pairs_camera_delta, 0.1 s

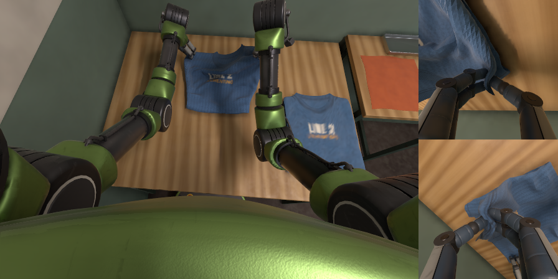R 198 -326 718, 1 21 98, -57 80 -17, 0, tips 0 -7 142, 12 7 144, -12 9 144. L -93 -391 875, 33 23 92, -78 -48 40, 0, tips 0 9 143, 12 -8 144, -12 -8 144. Base. Camera 739, 0 -35 -94

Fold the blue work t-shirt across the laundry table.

R: position x=+0 y=+0 z=+0 thumb thumb_x=+0 thumb_y=+17 thumb_z=-9 index index_x=+0 index_y=-14 index_z=-6 middle middle_x=+0 middle_y=-14 middle_z=-6 | L: position x=-3 y=+1 z=-16 rotation rx=+0.9 ry=-1.6 rz=+4.3 grip=+1 thumb thumb_x=+0 thumb_y=-19 thumb_z=-11 index index_x=+0 index_y=+14 index_z=-7 middle middle_x=+0 middle_y=+15 middle_z=-7 | base forward=+0 left=+0 turn_left=+0.0
